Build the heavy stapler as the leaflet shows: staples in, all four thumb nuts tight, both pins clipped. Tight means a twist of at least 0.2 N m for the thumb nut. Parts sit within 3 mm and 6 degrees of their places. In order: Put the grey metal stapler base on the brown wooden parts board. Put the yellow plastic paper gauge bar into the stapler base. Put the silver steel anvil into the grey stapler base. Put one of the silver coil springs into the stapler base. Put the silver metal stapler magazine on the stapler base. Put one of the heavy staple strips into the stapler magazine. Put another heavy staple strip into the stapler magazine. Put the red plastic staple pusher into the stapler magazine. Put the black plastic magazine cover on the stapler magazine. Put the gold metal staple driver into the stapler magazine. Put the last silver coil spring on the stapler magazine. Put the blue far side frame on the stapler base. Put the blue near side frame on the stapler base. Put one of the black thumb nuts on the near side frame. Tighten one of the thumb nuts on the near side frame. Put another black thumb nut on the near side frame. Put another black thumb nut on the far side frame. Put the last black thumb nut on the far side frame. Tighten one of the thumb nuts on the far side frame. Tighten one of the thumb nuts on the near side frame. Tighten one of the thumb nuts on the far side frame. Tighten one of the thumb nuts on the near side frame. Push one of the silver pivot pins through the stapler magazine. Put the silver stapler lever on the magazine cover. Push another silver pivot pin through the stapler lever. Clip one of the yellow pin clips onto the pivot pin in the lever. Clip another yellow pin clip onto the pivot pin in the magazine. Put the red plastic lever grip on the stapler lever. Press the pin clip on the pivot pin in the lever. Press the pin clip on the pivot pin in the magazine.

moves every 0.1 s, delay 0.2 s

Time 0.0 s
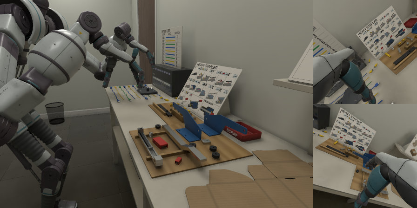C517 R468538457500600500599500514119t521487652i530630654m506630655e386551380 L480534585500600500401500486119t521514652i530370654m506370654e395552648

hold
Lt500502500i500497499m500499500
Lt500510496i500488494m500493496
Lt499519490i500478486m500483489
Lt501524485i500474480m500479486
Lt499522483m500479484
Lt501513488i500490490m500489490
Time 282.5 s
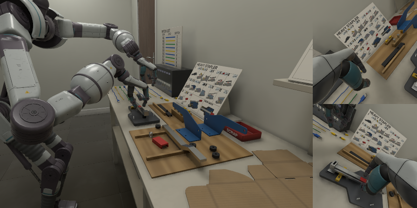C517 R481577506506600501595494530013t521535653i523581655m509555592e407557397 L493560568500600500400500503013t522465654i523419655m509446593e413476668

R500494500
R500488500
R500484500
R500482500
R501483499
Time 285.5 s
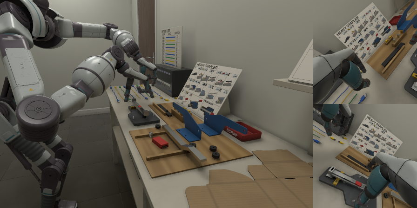C517 R481567506506600501595494530083t521488652i522627653m509555592e412555398 L492560568500600500400500503013t522465654i523419655m509446593e413476668

R514499505500500501500t500511500i500489500
R518499506500501502500t500511500i500489496
R520499507499501502500t500510496i501489490
R522499507499501502500t501511490i502490485e516497513
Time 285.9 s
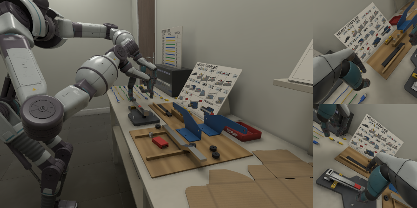C517 R485566507504600501595495530057t522504653i522609654m509555592e414555400 L492560568500600500400500503013t522465654i523419655m509446593e413476668

R523500507499500502500t502510484i503491485
R524500507500500502500t502508485i502491490
R522502508t501506489i501490495
R522503507t500508495i501490499
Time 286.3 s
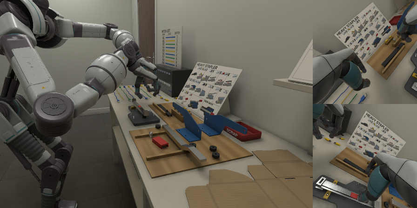C517 R494566510501600500596499529035t523519644i524594640m509555592e421554406 L493560569500600500400500503013t522465654i523419655m509446593e413476668

R521505507t500509498i501495500
R521505507t500509499i500495500
R520504506i500496500
R518504506t500506500
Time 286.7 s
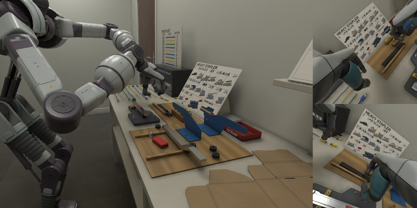C517 R503567513499600500596501529020t524528634i526583635m509555592e425554411 L492560568500600500400500503013t522465654i523419655m509446593e413476668

R515504505t500497500i500499500
R512504503t501500499i501496499m500500498
R508502502t500499500i500499500m500500501
R505501501t500503500m500500501
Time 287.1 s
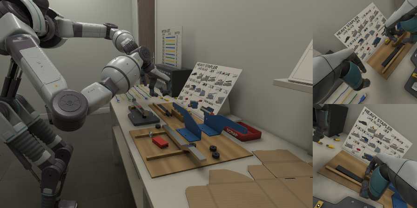C517 R510569515499600500596500529012t524535633i526579635m509555592e428554415 L493560569500600500400500503013t522465654i523419655m509446593e413476668

Rt500504501
Rt500502499i500498499m500500499
Rt500501500i500501500m499500500
Ri500500499
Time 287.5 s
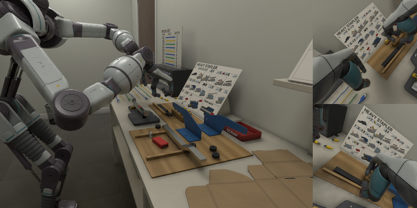C517 R513570516500600500596500529011t524535633i526578635m509555593e429554416 L493560568500600500400500503013t522465654i523419655m509446593e413476668

Rt500501501i500502501m500500501
Rt500501500
hold
Rt500500501i499502502
Rt500492510i497512512
Rt500476519i495530519
Rt499458518i496542515
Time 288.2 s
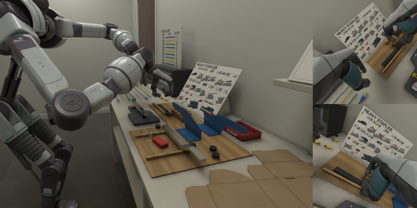C517 R513570516500600500596500529010t524537634i526580637m509555593e429554416 L492560568500600500400500503013t522465654i523419655m509446593e413476668

Rt498461510i499536505
Rt499476501i500518499
Rt498489498i500508498
Rt499494498i500503499
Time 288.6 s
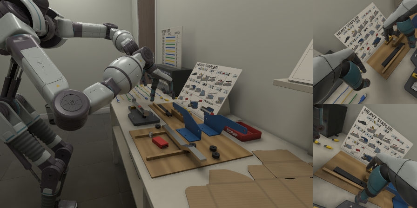C517 R513570516500600500596500529075t523494654i521625654m509555593e429554416 L492560568500600500400500503013t522465654i523419655m509446593e413476668

hold
R500500501500499500500t499504500i500497501
R500501501500497500500t500510501i500493502
R501501500500493500500t500513501i500490501
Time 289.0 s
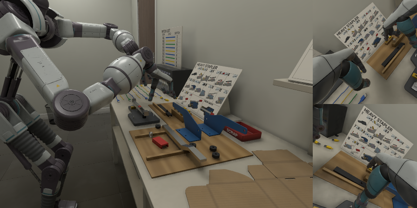C517 R513570516500600500596500529085t522487652i521629653m509555593e429554416 L492560568500600500400500503013t522465654i523419655m509446593e413476668

R501501499500489500500t500512501i500490501
R501500500500485500500t500511500i500490499
R501501500500483500500t500511500i500491499e502489488
R502501500501483500500t500511500i500490500
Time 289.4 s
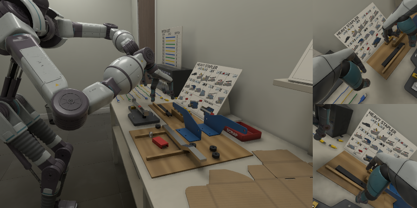C517 R513570516500600500592500540064t522501653i522617655m509555593e429553415 L493560569500600500400500503013t522465654i523419655m509446593e413476668

R502500500501483500500t500511500i500490500
R502501500501483500500t500511500i500489500
R501500501500482500500t500510500i500489500
R501501501500482501500t499509500i500489500
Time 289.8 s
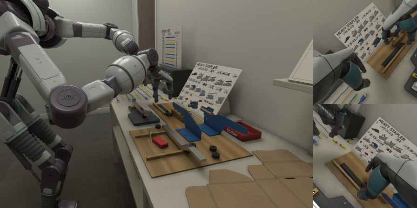C517 R514570516500600500579500561044t522514653i522604655m509555593e430549411 L492560568500600500400500503013t522465654i523419655m509446593e413476668

R502500500501483501500t500509500i501489500
R502500499501483500500t500509500i501489500
R502500500501483500500t500509500i501489500
R502500500500482500500t500510500i501489500
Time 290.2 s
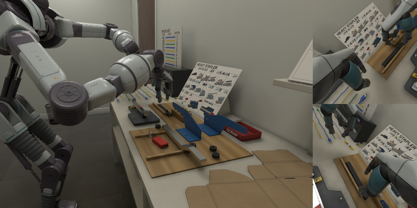C517 R514571516500600500562500578026t521526653i522591655m509554593e432546409 L493560569500600500400500503013t522465654i523419655m509446593e413476668

R502501501500482501500t500499500i500499500
R501501501500483501500t501504499i501496499m500500498
R501502501500483501500t500500499i500499500m500500499
R502503499500483500500t500505500i500496500
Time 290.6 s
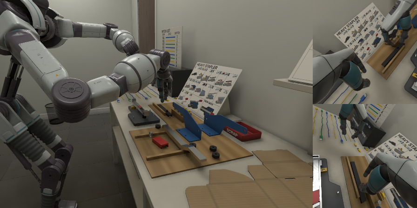C517 R515571517500600500540500592015t521533653i523581655m509555593e434543409 L492560568500600500400500503013t522465654i523419655m509446593e413476668

R504506498500483500500m500500501
R505510497500483500500
R506513495500482501500t500502500i500498500
R507515493500483501500t500507498i501492498m500500497
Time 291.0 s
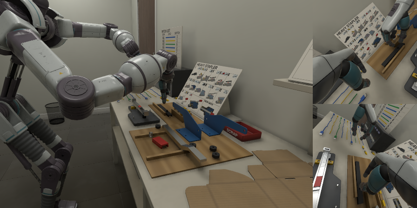C517 R516573516500600500517500599009t522536653i523578655m509554592e437542412 L492560568500600500400500503013t522465654i523419655m509446593e413476668

R506514493500484500500t500501500i500501500m499500500
R505512494500487500500t500505499i500497499m500500499
R504508496500490500500t500498501i500504501m500500502
R503505497t500501500i500499500
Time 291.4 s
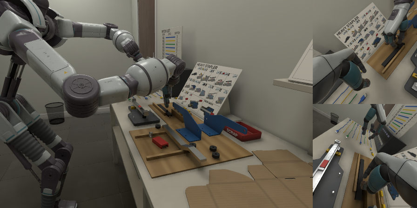C517 R518578513500600501493499600004t522540653i524575654m508555592e440541416 L493560568500600500400500503013t522465654i523419655m509446593e413476668

R501502499500498500500t500498501i500503501
hold
hold
hold
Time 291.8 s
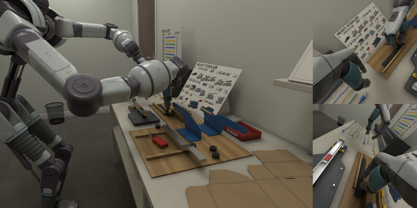C517 R519580512500600501486499599005t521540653i524576654m509555593e441541417 L493560569500600500400500503013t522465654i523419655m509446593e413476668

R500501501
R500503501
R500506501
R500508501
R500508501
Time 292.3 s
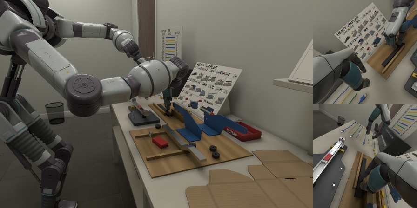C517 R519581513500600501486499599006t521539654i524577655m509555593e441541418 L492560569500600500400500503013t522465654i523419655m509446593e413476668

R500507501
R500505500
R500504500
R501503500
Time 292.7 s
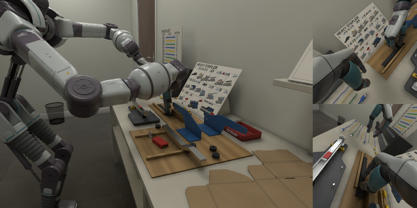C517 R519584513500600501487499599006t521539654i524577655m509555593e441542418 L493560568500600500400500503013t522465654i523419655m509446593e413476668

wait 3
Ri499500500
hold
Rt499499499
hold
hold
Rt500504500i500497500
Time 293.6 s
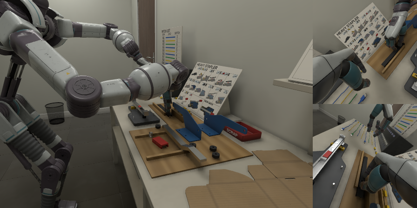C517 R519585513500600501487499599007t522539653i523577655m509555593e441543419 L492560568500600500400500503013t522465654i523419655m509446593e413476668

Rt500503500i500496500
R500502500499500500500t500503500i500496500
Rt500503500i501495500
Ri501495500
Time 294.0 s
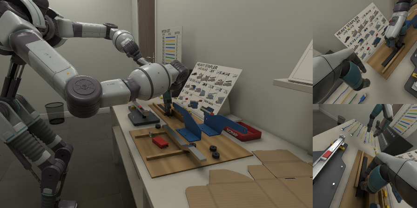C517 R519584513500600501486499599004t521541653i524576655m509555593e441543419 L492560569500600500400500503013t522465654i523419655m509446593e413476668

Rt500498500i501494500
Rt500498500i501493499
Ri501492499
Rt500504500i500496499m500500499
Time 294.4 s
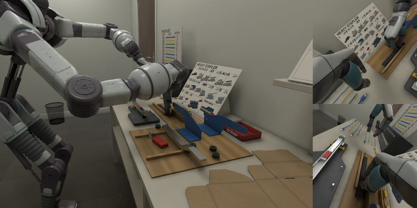C517 R519584513500600500487500599002t521541653i524572656m509555593e441543419 L492560569500600500400500503013t522465654i523419655m509446593e413476668

Rt501507499i501495498m500500496
hold
Rt501507498i501495498m500500496
R500501501m500500496
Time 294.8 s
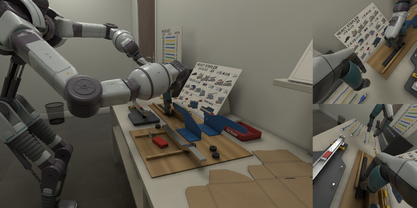C517 R519585513500600500487500599000t521541653i525566655m509555592e441543419 L492560568500600500400500503013t522465654i523419655m509446593e413476668

R499501504m500500496
R498502507m500500496
R497502510
R497502512m500500496
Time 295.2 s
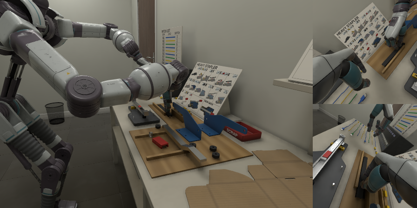C517 R519585514500600500487500599000t521543653i525566654m509555586e441543419 L492560568500600500400500503013t522465654i523419655m509446593e413476668

R497502513e503500505
R497502513
R497502513
R497502514
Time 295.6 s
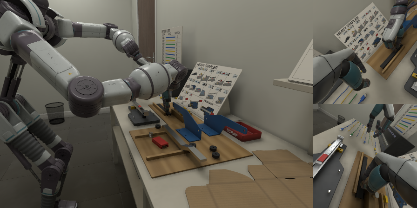C517 R518585518500600500487500599000t521542653i525566654m509555582e442543421 L492560568500600500400500503013t522465654i523419655m509446593e413476668

R497502513
R498502510
R499502506
hold
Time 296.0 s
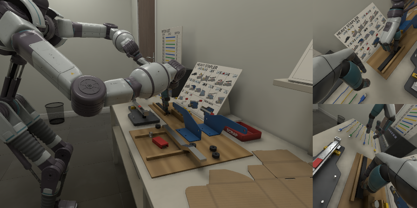C517 R517585523500600500486500599000t521542653i525566654m509555581e443543424 L492560568500600500400500503013t522465654i523419655m509446593e413476668

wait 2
R500501501
R500501503
R501501506
R503501508500501500500
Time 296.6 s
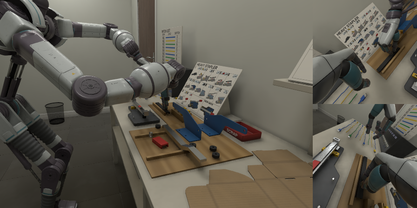C517 R517585525500600500486500599000t521542653i525566654m509555581e443544425 L492560568500600500400500503013t522465654i523419655m509446593e413476668

R506501507500502500500
R508501506500503500500
R510501504500504500500i500497499
R510501503500504500500
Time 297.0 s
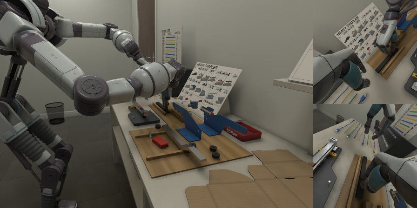C517 R518585527500600500488500599000t521542653i525566654m509555581e444544427 L492560569500600500400500503013t522465654i523419655m509446593e413476668

R511501503500504500500
R511501504500504499500i501496499
R511501504500504499500
R511501504500504499500
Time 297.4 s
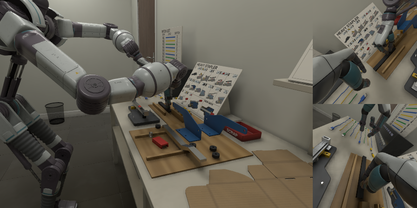C517 R522585529499600500493500600000t521543653i525566654m509555581e446543429 L492560568500600500400500503013t522465654i523419655m509446593e413476668

R512501504500504500500
R511501504500504500500
R510501503500504500500
R509501503500503499500t501504499i500498499
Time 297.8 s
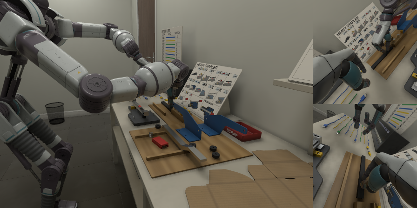C517 R526585530500600500498500600000t521543653i525566655m509555581e447543432 L492560568500600500400500503013t522465654i523419655m509446593e413476668

R507501502500502499500i500497499m500500501
R505501502500502500500t501505499
Ri500496499
Rm500500499
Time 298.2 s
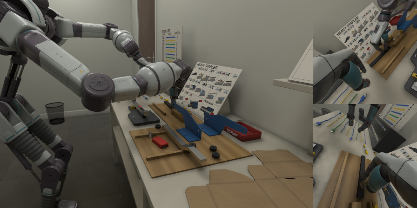C517 R530585531500600500503500600000t521543653i525566654m509555581e448542434 L492560568500600500400500503013t522465654i523419655m509446593e413476668

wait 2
Rt500503499i500498499
Rt500499500i500500499m500500501
Ri500501500
Rt500499500
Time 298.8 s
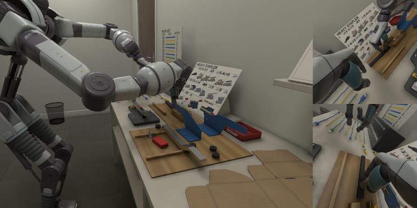C517 R530585532499600500504500600000t521542653i525566655m509555581e448542435 L492560568500600500400500503013t522465654i523419655m509446593e413476668

Rt500499500i500501500
Rt500498500i499502500
Rt500495500i499507500
Rt500492500i498513500m500499504
Rt501492500i498515500m500498505
Rt501493500i498513500m500497505
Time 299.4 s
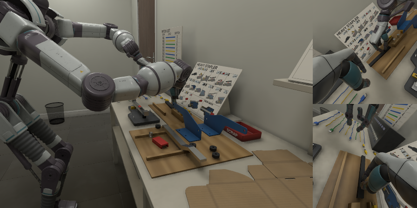C517 R530585532499600500504500600001t521540653i525568654m509555582e448542434 L492560569500600500400500503013t522465654i523419655m509446593e413476668

Rt501501501i499506501m500501508
Rt500506499i500498500m500502505
Rt500512498i501491499m500502501
Rt501516496i502485497m500500496
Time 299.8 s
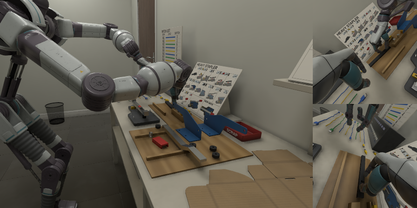C517 R530585532499600500504500600015t522532653i523582654m509552588e448542434 L492560568500600500400500503013t522465654i523419655m509446593e413476668

hold
Rt501506499i501494499m500500496
R500497500t500502500m500500496
R500494500t499498501i499503501m500500496
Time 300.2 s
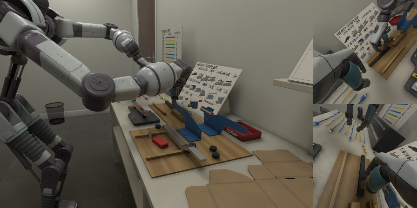C517 R530585532499600500504500600000t522547650i525570652m509554588e448542434 L493560569500600500400500503013t522465654i523419655m509446593e413476668

R500489500t499496501i499504501m500500496
R499485501500501500500t499491502i498509502m500500505
R497483503500506500500
R495484506500512500500i499504501
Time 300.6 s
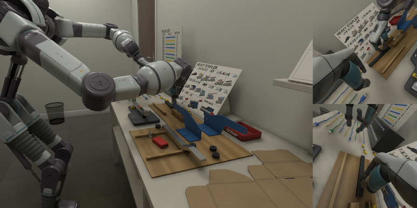C517 R530583532499600500504500600000t522546651i524572653m509554584e449542434 L493560568500600500400500503013t522465654i523419655m509446593e413476668

R493486507500515500500t500498501m500500503e496500489
R493486508501515499500m500500503
R493487507500515500500
R494489507500513500500m500501502
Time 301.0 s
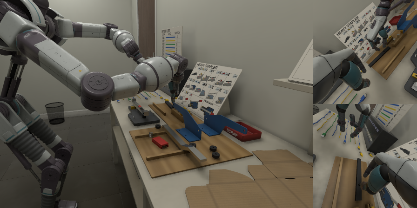C517 R529576534499600500518500598007t521538653i523578655m509554590e448541431 L492560568500600500400500503013t522465654i523419655m509446593e413476668

R495492506500510500500
R497496503500506500500
hold
hold
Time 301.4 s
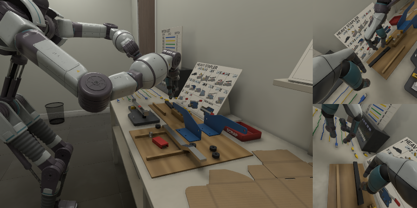C517 R526571536500600500535500594008t521538653i523578655m509554592e447542429 L492560569500600500400500503013t522465654i523419655m509446593e413476668

R500500501
hold
hold
hold
Ri500501500
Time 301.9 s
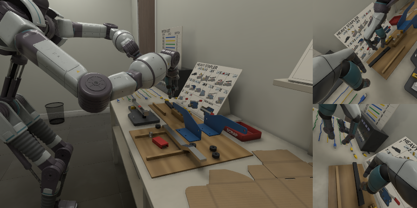C517 R526571537500600500537500593008t521538653i523578655m509555592e447542429 L493560568500600500400500503013t522465654i523419655m509446593e413476668

Rt500494501i499508502
Rt500480503i498524503
Rt500465502i498533502
Rt501459499i499539497
Rt501470497i500529495
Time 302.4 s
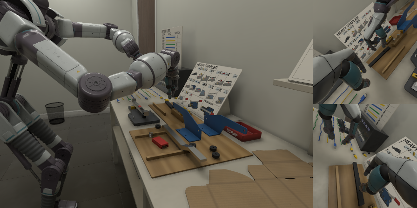C517 R526571537500600500537500593027t521527655i522593658m509555593e447542429 L493560568500600500400500503013t522465654i523419655m509446593e413476668

Rt500480496
hold
Ri500502499
hold
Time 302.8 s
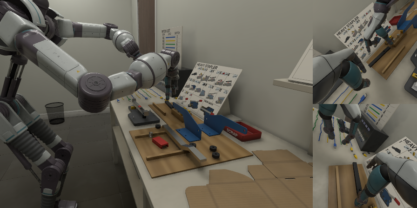C517 R526571537500600500537500593081t521490653i521628653m509555593e447542429 L493560568500600500400500503013t522465654i523419655m509446593e413476668

R500500500500501500500t500501500i500499500
R500501500500503500500t500505501i500496501
R500502501500505500500t500508501i500493502
R500503502500509500500t500510501i500490502
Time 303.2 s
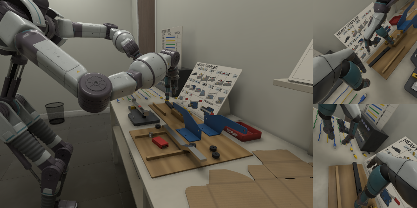C517 R526571537500600500538500592083t521488652i521628653m509555593e447542429 L493560568500600500400500503013t522465654i523419655m509446593e413476668

R500503503500514500500t500511500i500489501
R501504503500517499500t500511500i500489500
R501504503500517499500t500511500i500490500
R500505502500517499500t500510499i500490499
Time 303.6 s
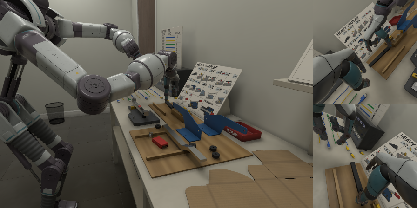C517 R526572538499600500552500586065t521500653i521616655m509555593e446543429 L493560568500600500400500503013t522465654i523419655m509446593e413476668

R500504503500518500500t500510496i500489494
R501504503500518500500t501511488i501489488
R501504503500518500500t502511482i502490484
R500506502500518499500t503508484i503491486
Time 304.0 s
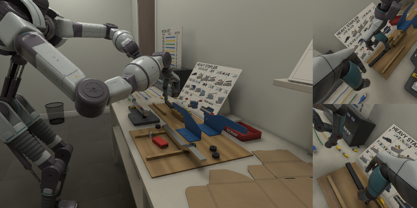C517 R526574539499600501571500570044t521513651i522601651m509555593e443547430 L492560568500600500400500503013t522465654i523419655m509446593e413476668

R500506503499518499500t501507491i502491492
R500505503499517499500t501508497i501497497
R500505503499517500500t500505499i501497499e499506512
R500505503499517500500t500501500i500497500
